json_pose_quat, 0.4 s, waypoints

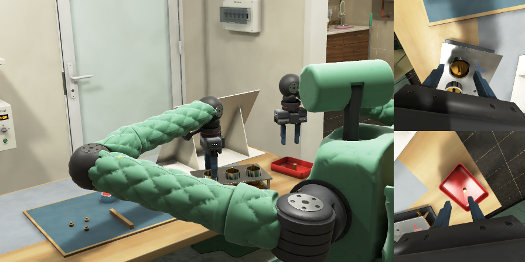R 450 -520 121, 0 0 -100, -71 -71 0, 40. L 573 -171 100, 0 0 -100, 73 -68 0, 69. Camera -335 1214 737, 55 -79 -29, -83 -56 -3
{"right": {"position": [0.450, -0.520, 0.121], "rotation": [0.000, -0.924, 0.383, -0.001], "gripper": 0.040}, "left": {"position": [0.573, -0.171, 0.100], "rotation": [0.002, -0.917, -0.399, 0.001], "gripper": 0.069}}

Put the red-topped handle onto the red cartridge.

{"right": {"position": [0.450, -0.520, 0.122]}, "left": {"position": [0.588, -0.161, 0.145], "rotation": [0.001, -0.917, -0.399, 0.001]}}
